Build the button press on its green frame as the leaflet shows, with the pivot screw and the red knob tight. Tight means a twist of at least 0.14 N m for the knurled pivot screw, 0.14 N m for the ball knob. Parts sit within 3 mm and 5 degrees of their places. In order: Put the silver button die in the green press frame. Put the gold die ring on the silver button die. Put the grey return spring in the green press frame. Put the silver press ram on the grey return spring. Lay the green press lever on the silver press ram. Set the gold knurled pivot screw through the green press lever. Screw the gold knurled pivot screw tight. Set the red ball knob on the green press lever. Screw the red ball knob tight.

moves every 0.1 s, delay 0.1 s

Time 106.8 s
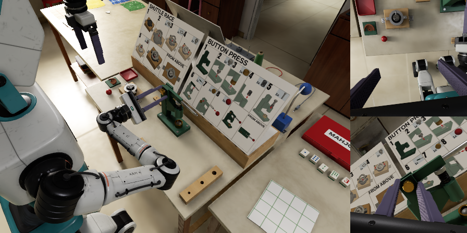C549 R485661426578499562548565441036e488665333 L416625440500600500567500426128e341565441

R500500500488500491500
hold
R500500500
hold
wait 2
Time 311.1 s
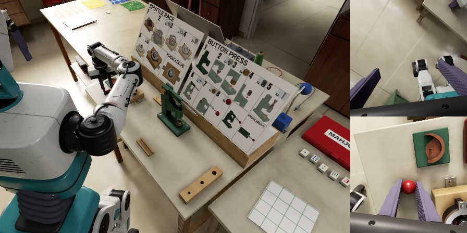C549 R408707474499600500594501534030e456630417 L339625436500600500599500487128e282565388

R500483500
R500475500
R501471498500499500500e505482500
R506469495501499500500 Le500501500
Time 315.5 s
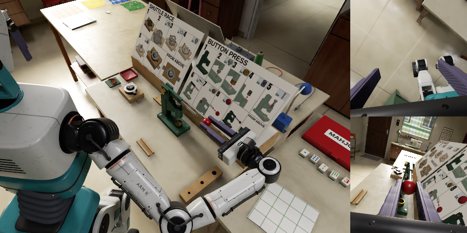C549 R525656380439510579578485561030e497659297 L339625436500600500599500487128e282566388

R510510498505499503500
R504505499503499501500
R501501500
hold
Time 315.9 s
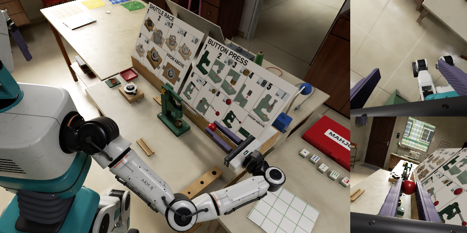C549 R530660379437500578577483562030e500661303 L339625436500600500599500487128e282566388

hold
hold
R497500502
R495499505500501500500
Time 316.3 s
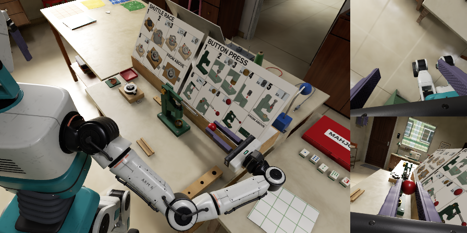C549 R530660379437500578577483562030e500661303 L339625436500600500599500487128e282566388

R492499507
R490500509500501500500
R488500512
R488499513500501500500
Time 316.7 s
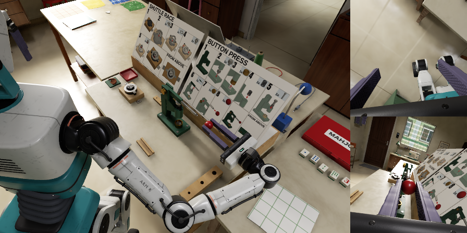C549 R526660382438500578577483561030e497663301 L339625436500600500599500487128e282566388

R489500513
R491501512
R493500509
R495500506
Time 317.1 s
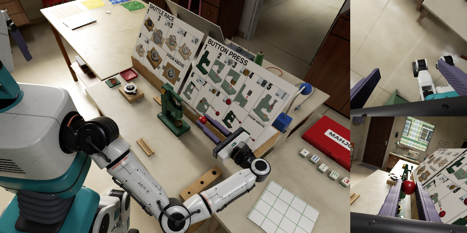C549 R522660388439500579578483560030e495666301 L339625436500600500599500487128e282566388

R497500503
R499500501
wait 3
R500500501
R499500502
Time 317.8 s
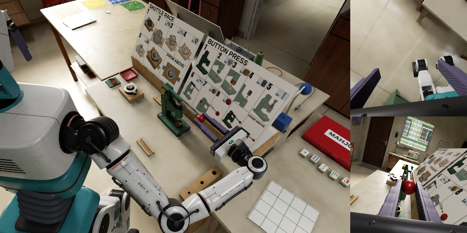C549 R520660389439500579578483560030e494666301 L339625436500600500599500487128e282566388

R499500503
R499500502
R499500501
R499500501
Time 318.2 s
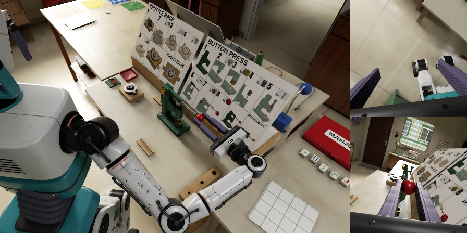C549 R520660390439500579578482560030e494666301 L339625436500600500599500487128e282566388

R499500502
R499499502
R499499501
R499499501
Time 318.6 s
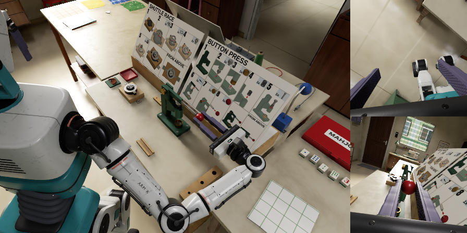C549 R519660391439500579578483560030e494666301 L339625436500600500599500487128e282566388

R498500502
R500500500
hold
hold
hold
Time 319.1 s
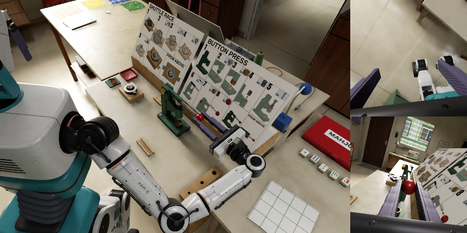C549 R519660391439500579578483560030e494666301 L339625436500600500599500487128e282566388

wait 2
R500499500500500501500
R499499501496500506500
R499500501491500513500
R499500501485500521500
R499499502480500527500
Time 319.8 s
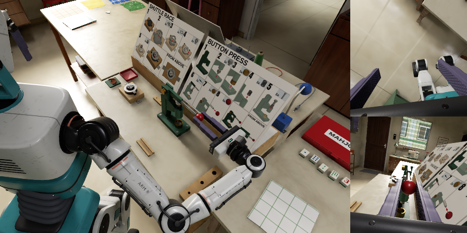C549 R519660391439499579579499561030e495665300 L339625436500600500599500487128e282566388

R499500502477500530500
R499500501477500530500
R498500501477500530500
R498500501477500531500
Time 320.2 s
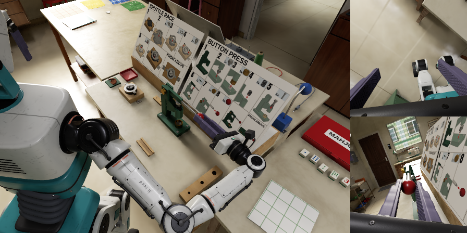C549 R519660391439499579567553552030e497659296 L339625436500600500599500487128e282566388

R499499501477499531500
R499499501477499530500
R498499501477500530500
R498500501477500531500
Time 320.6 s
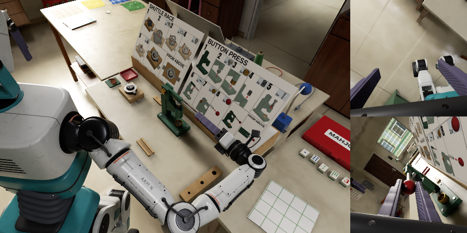C549 R519660391440499580533591526030e499651293 L339625436500600500599500487128e282566388

R498500502477499531500
R499499502478499531500
R498499501478500530500
R498499501477500530500
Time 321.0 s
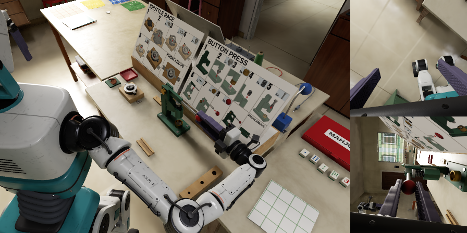C549 R519660390440499580488599491030e501645292 L339625436500600500599500487128e282566388

R499499501477500531500
R499499501478500531500
R498499501478500531500
R498499501478500531500
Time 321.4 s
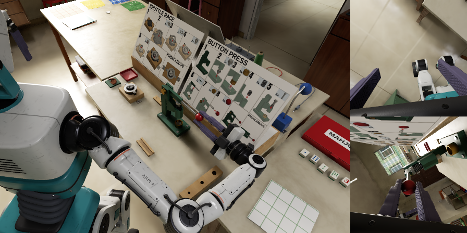C549 R519660390440500580446574460030e501644292 L339625436500600500599500487128e282566388

R499499501478500531500
R499499501478500531500
R499498502478500531500
R499498502477500531500
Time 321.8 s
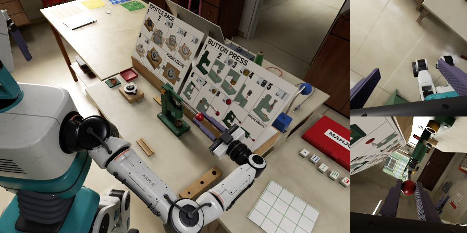C549 R519660390440500580423525442030e501645292 L339625436500600500599500487128e282566388

R499499501477500531500
R499499501478500530500
R499499501478500530500
R499499501477500531500
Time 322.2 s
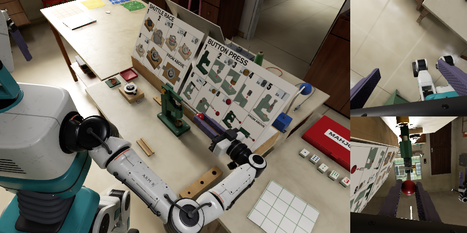C549 R519659390440501580424468443030e501645292 L339625436500600500599500487128e282566388

R499499501477500531500
R498499502478500530500
R499499501482500524500
R499499501487500518500
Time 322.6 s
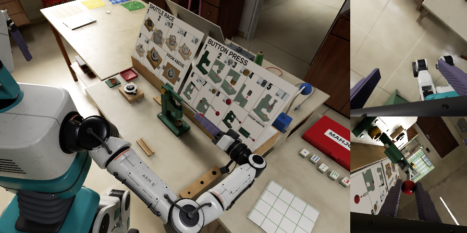C549 R519659391440501580450422462030e501645292 L339625436500600500599500487128e282566388

R499499501493500510500
hold
hold
R499500500500500500500
R499499500e498504500
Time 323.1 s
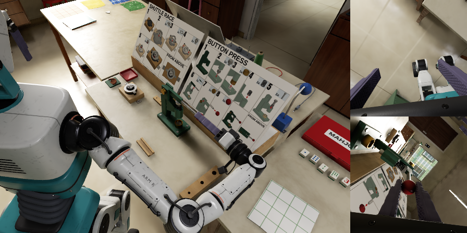C549 R519659391440501580460413470030e501645292 L339625436500600500599500487128e282566388

R500499500
Re498507501
hold
hold
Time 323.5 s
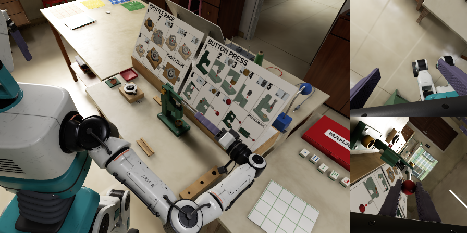C549 R519659391440501580460413471030e501647293 L339625436500600500599500487128e282566388

hold
hold
R500500499
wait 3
Re499504501
R501499499
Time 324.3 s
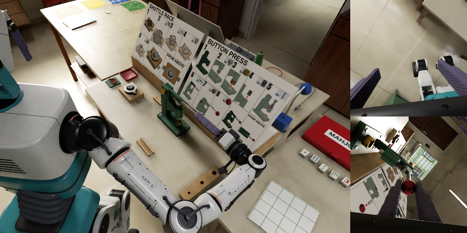C549 R519659391440501580460413470030e500647293 L339625436500600500599500487128e282566388

Re498507502
hold
hold
hold
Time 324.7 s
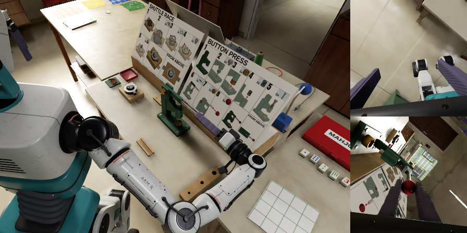C549 R519659391439501580459413471030e500650293 L339625436500600500599500487128e282565388

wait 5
R501500499500500500515
R501500499500500500511
hold
hold
R500500499
hold
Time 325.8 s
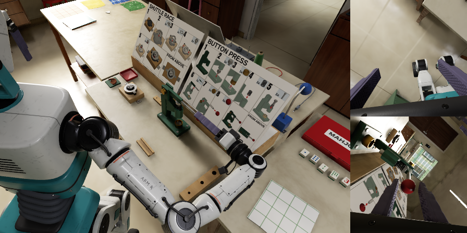C549 R519659390440501580459413471041e500649293 L339625436500600500599500487128e282566388

hold
hold
R499500501504500496500e498507502
R498500502509500489500
R499501501517500477500
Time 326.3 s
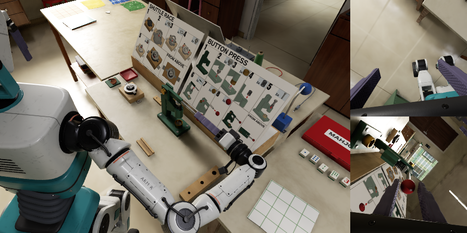C549 R519659390440501580457415469041e499651293 L339625436500600500599500487128e282565388

R500500501524500467500
R500500500528500463500
R500500500528500463500e493524511
R500500500528500463500
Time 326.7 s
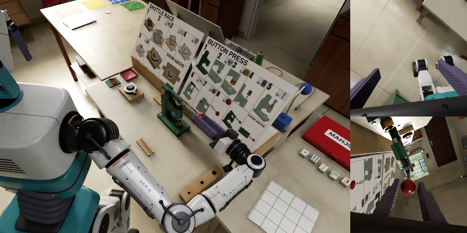C549 R519659391440501580428456446041e497658296 L339625436500600500599500487128e282565388

R500500500528500462500
R500500500528500462500
R500500500528500462500e496513511
R499500500528499463500e498507506
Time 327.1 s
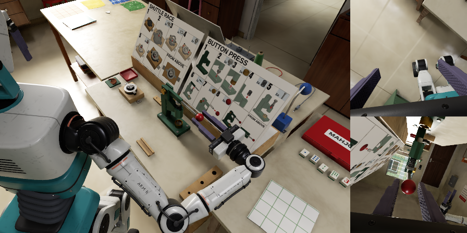C549 R519660390441500580422526443041e494667301 L339625436500600500599500487128e282566388

R499500500528499463500e500502502
R500500500528500462500e501498499
R501500500528500462500e501497498
R500500500528500462500e500501502
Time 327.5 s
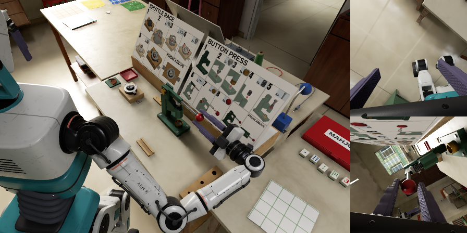C549 R518660390440499580455583467041e493669303 L339625436500600500599500487128e282566388

R500500500528500462500e499502502
R500500500529500462500e500500500
R500500500529500462500e501500500
R500500500528500463500e501500500
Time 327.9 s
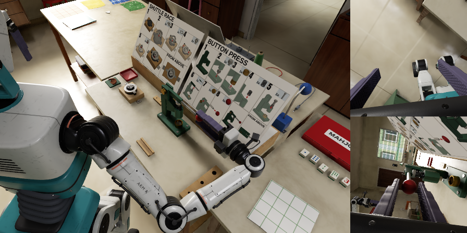C549 R518660390440499580510599509041e493669303 L339625436500600500599500487128e282565388

R500500500528500463500e501498499
R500500500528500462500e501498498
R500500500528500462500e500499500
R500500500528500462500e500501501
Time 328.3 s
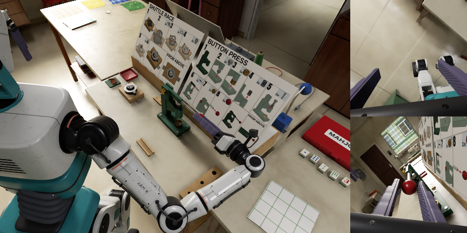C549 R519660391439499579559566546041e493669303 L339625436500600500599500487128e282566388

R500500500528500463500e499501501
R500500500525500467500e499502501
R500500500520500473500e499501500
R500500500512500485500
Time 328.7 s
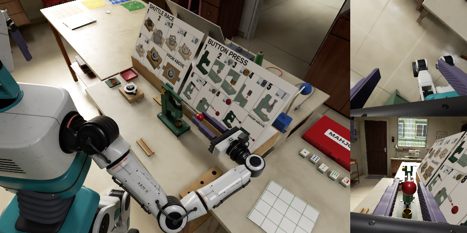C549 R519660391439500579579503561041e493670303 L339625436500600500599500487128e282565388

R501500500504500495500
hold
R500500500
R500500500500500500497
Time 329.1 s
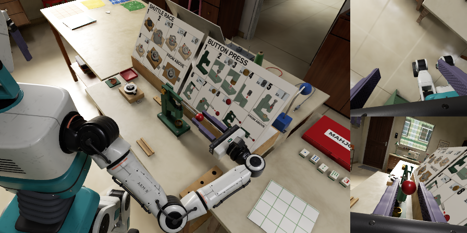C549 R519660391438500579578486561041e493670304 L339625436500600500599500487128e282566388

hold
hold
R500500500500500500497
hold
R500500500500500500497
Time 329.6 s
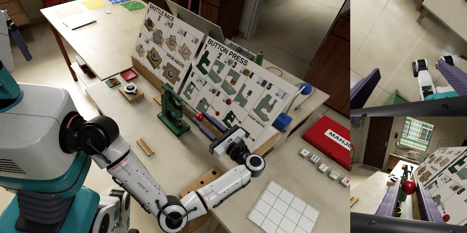C549 R519660391438500579578486561035e493670304 L339625436500600500599500487128e282566388

hold
R499500500500500500497
hold
R500500500499500500497
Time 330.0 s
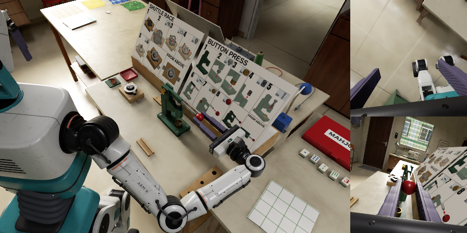C549 R519660391439500579578486561030e493670304 L339625436500600500599500487128e282566388

hold
R500500501500500500497
hold
hold
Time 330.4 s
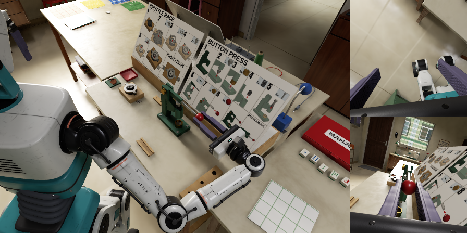C549 R519660391439500579578486561030e493670304 L339625436500600500599500487128e282566388

R500500500501500499500
R500500500503500497500
R500500500505501494500e500496496
R500500500505501493500e501493492
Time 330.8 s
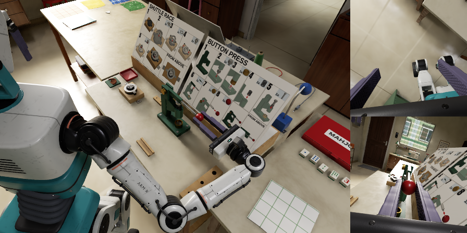C549 R519660391438500579578483561030e493670304 L339625436500600500599500487128e282566388

R500500500505500492500
R500500500506500492500
R500500500506500492500
R500500500506500493500
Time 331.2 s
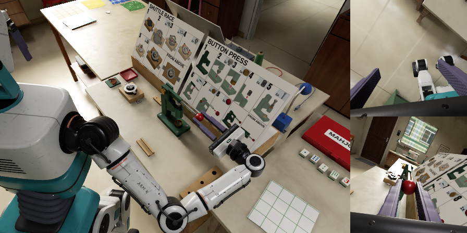C549 R519660391439500579575469558030e493669303 L339625436500600500599500487128e282566388

R500500500506500493500
R500500500506500492500e501497497
R500499500506500492500e502492493
R500500500506500492500
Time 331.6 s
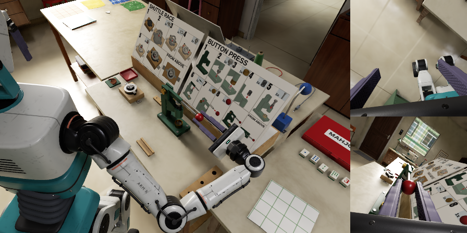C549 R519660391439500579571455555030e493670303 L339625436500600500599500487128e282566388

R500500500506500492500
R500500500506500492500
R500500500506500492500
R500500500506500493500
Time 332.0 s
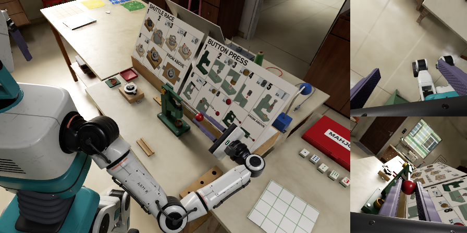C549 R519660391439500579564442550030e493669303 L339625436500600500599500487128e282566388

R500500500506500493500e501498498
R500500500506500492500e502493494
R500500500505500492500
R500500500506500492500
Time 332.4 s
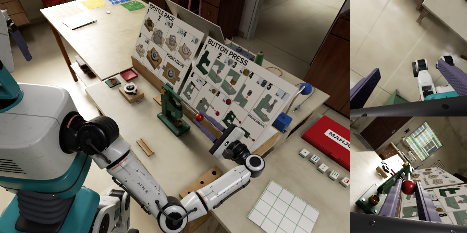C549 R519660391439500579557431544030e493669303 L339625436500600500599500487128e282566388

R500500500506500492500
R500500500506500492500
R500500500506500492500
R500500500506500493500e501498497
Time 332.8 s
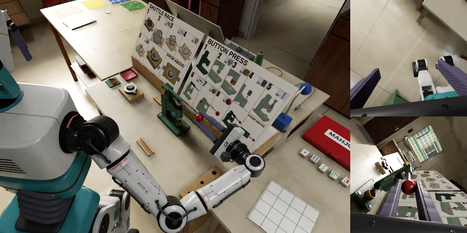C549 R519660391439500579548421538030e493670304 L339625436500600500599500487128e282566388

R500500500506500493500e502493494
R500500500505500492500
R500500500504500494500
R500500500503500496500
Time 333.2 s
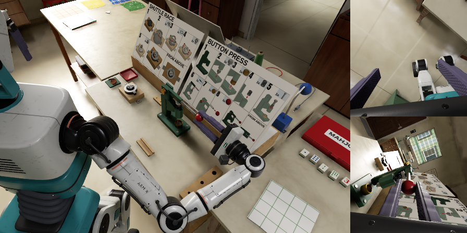C549 R519660391439501579538413530030e493669303 L339625436500600500599500487128e282565388

R500500500502500498500
R500500500501500499500
hold
hold
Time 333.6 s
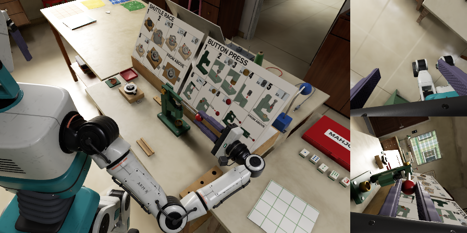C549 R519660391439500579535410527030e493669303 L339625436500600500599500487128e282565388

R500499501494500507500
R500499501488500516500
R500500500482500525500
R500500500477500531500
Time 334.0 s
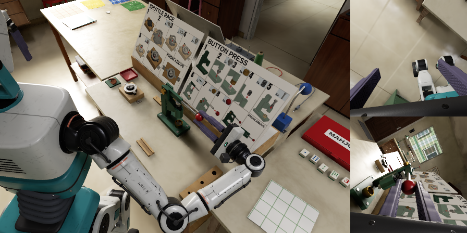C549 R519660391439500579548421538030e494668302 L339625436500600500599500487128e282565388

R500500500474500534500
R500500500474500535500
R499500500474500535500
R500500500474500534500
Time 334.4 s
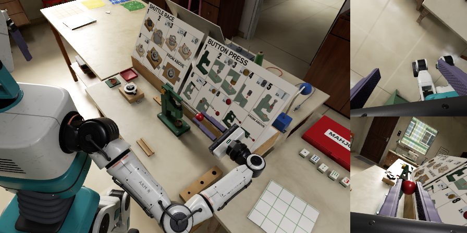C549 R519660391439499579576474559030e496661297 L339625436500600500599500487128e282565388

R500500500474500534500e504487494
R500500500474500534500e502494497
R500500500474500534500e500499499
R500500500474500535500e500501501
